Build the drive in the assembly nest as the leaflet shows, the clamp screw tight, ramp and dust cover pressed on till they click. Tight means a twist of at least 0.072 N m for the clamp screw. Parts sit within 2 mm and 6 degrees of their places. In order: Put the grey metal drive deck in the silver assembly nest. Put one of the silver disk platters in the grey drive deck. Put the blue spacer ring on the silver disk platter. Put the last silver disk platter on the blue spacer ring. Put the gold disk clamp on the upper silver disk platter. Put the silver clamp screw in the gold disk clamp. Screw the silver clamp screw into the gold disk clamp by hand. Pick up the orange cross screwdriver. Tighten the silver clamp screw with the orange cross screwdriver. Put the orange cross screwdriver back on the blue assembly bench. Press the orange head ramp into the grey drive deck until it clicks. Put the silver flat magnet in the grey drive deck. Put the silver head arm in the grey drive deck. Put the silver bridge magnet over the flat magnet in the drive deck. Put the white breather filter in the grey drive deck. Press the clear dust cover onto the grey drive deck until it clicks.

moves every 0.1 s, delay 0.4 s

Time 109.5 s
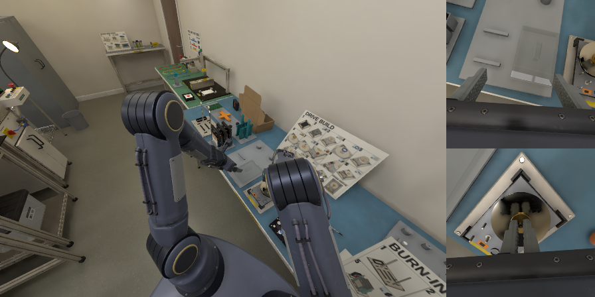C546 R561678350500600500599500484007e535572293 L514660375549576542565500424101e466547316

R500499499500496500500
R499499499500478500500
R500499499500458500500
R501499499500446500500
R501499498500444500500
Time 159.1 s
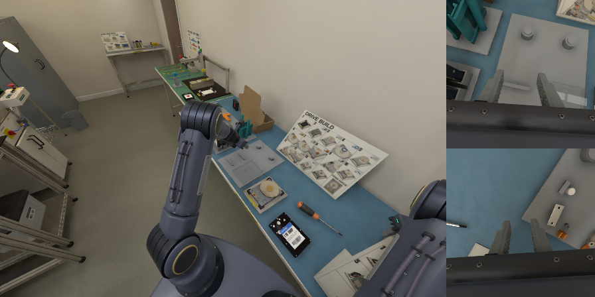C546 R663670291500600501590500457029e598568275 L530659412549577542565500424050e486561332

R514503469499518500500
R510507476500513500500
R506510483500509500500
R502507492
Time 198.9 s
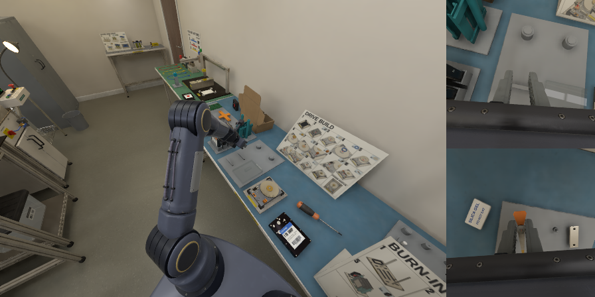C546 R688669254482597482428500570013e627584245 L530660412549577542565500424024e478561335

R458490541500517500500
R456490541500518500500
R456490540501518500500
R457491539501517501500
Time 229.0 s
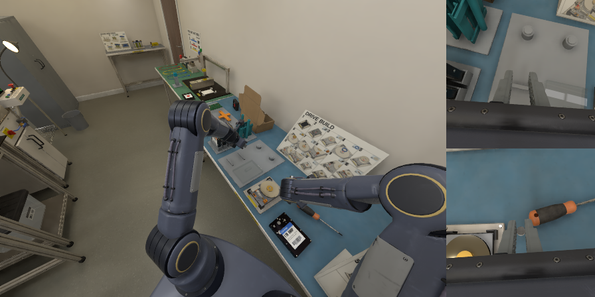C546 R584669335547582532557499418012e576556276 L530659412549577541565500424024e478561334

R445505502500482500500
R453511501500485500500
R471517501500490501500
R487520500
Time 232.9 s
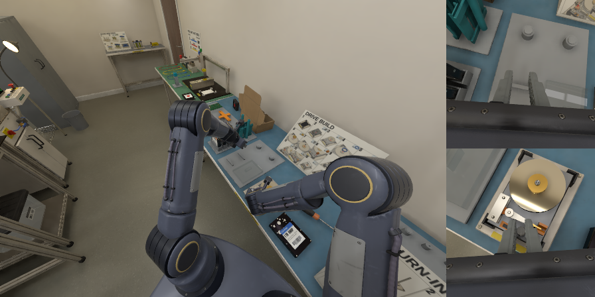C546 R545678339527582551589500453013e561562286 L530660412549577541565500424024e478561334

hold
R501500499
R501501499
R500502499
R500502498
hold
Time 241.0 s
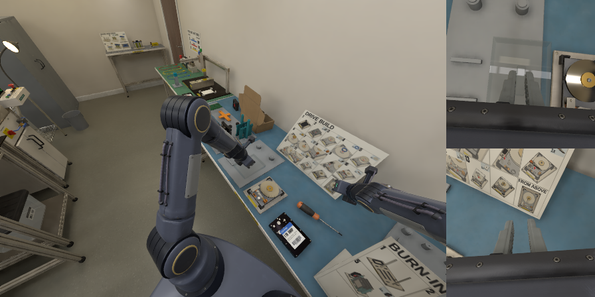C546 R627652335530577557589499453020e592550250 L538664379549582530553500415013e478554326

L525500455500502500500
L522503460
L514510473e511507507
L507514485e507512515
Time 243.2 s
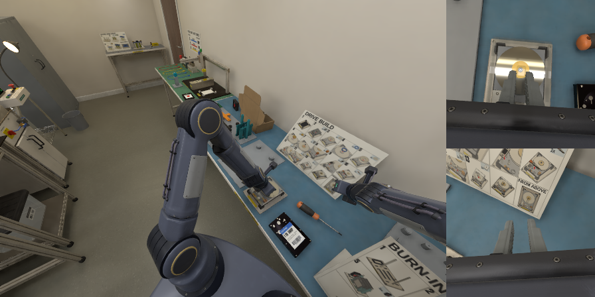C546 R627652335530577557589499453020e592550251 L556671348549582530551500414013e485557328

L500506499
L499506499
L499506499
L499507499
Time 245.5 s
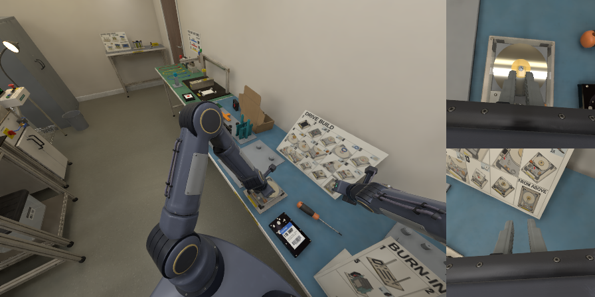C546 R627652335530577557589499453020e592550251 L557675349549582530551501414013e485561333

L499500499499500500515
L499500499499500500506
hold
hold
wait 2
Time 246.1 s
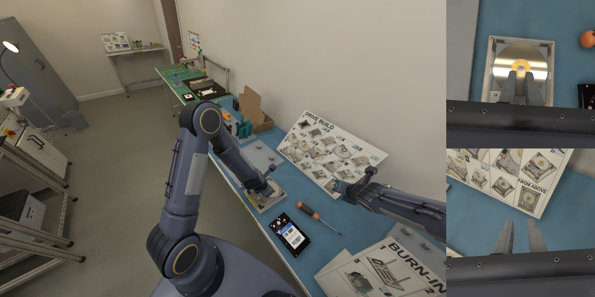C546 R627652335530577557589499453020e592550251 L557675349549582529551500414013e485561333

hold
hold
L499494499
L499488499
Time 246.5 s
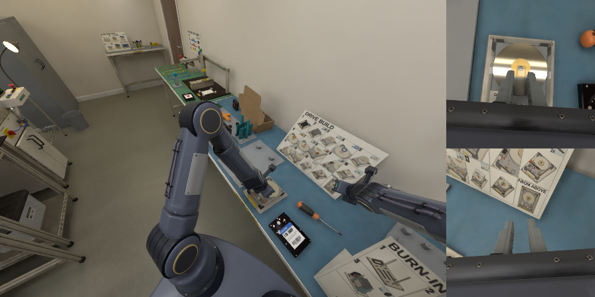C546 R627652335530577557589499453020e592550251 L556675348549582529551500414019e485561333

L499486499
L498486499
L494482496
L488475493
L478469487
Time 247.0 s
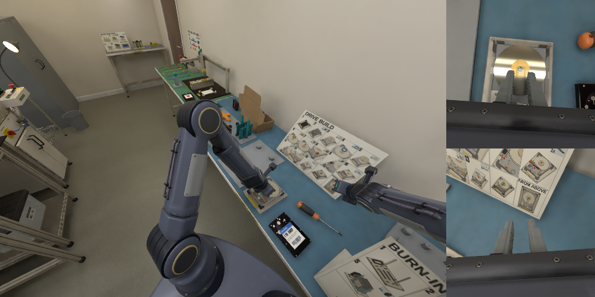C546 R627652335530577557589499453020e592550251 L556672348549582529551500414019e485559331

L471468482
L473474483
L480482488
L485488491500500501500
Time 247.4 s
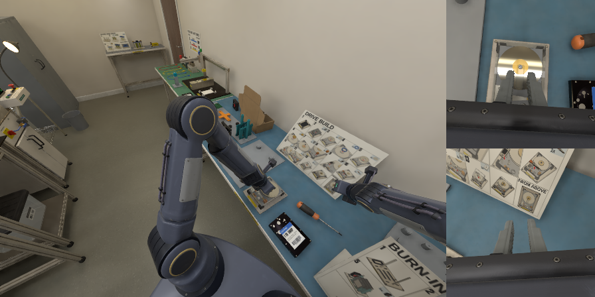C546 R627652335530577557589499453020e592550251 L553664347549582529551500414019e482552322

L486488492e504488462
L486487491e508489456
L485485491e505491455
L485486491e500494462
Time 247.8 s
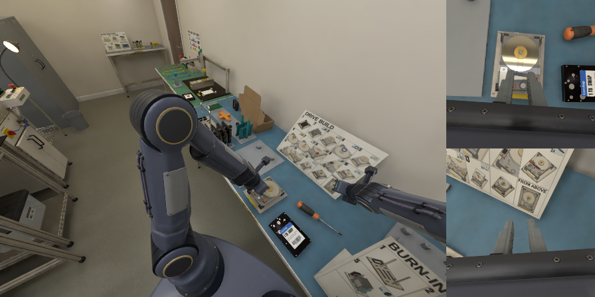C546 R627652336530577557589499453020e592550251 L544654341550582529551500414019e474543307

L490491494e498497479
Le500499493
hold
hold
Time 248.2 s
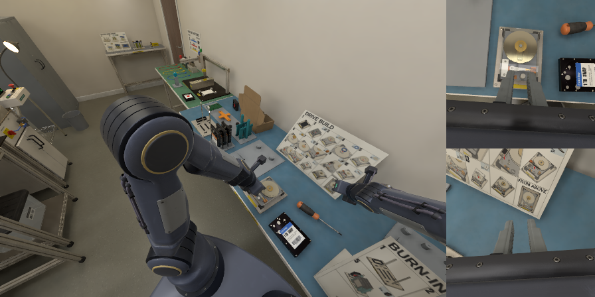C546 R627652336530577557589500453020e592550251 L538649338549582529551500414019e475538291

hold
hold
hold
hold
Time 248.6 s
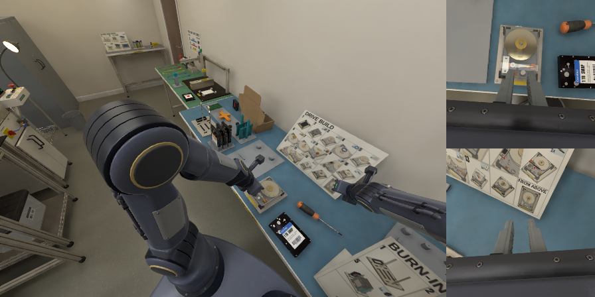C546 R627652336530577557589499453020e592550251 L536647337549582529551500414019e474537285

hold
hold
hold
hold
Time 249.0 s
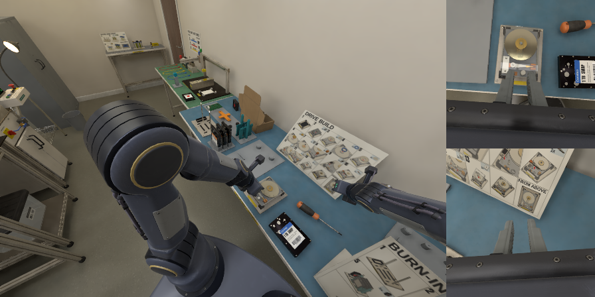C546 R627652336530577557589499453020e592550251 L536647337549582529551500414019e474537285

hold
hold
hold
hold
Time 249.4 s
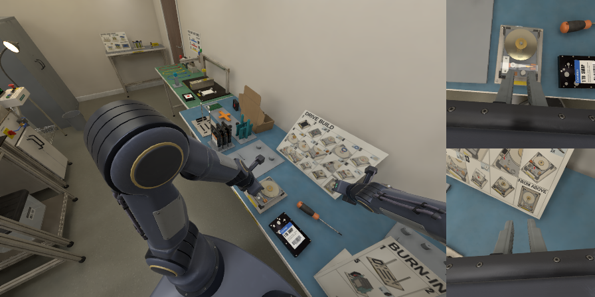C546 R627652336530577557589499453020e592550251 L536647337549582529551500414019e474537285

done
